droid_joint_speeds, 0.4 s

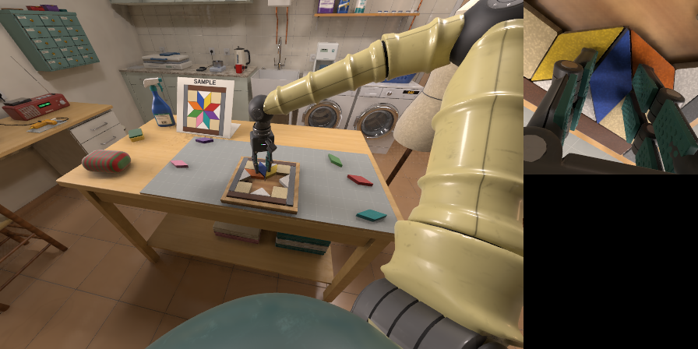R joints 142 42 34 117 -61 -64 60, 645 -245 917, 0 -1 -100, 19 98 -1, 36. Torso joints 504. Base. Head -22 41. Camera 128 -32 1360, 70 -28 -66, -38 -93 0

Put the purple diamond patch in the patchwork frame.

[0.00, 0.00, 0.00, 0.00, 0.00, 0.00, 0.00, 0.54, 0.000, 0.000, 0.000, 0.000, 0.00, 0.00]
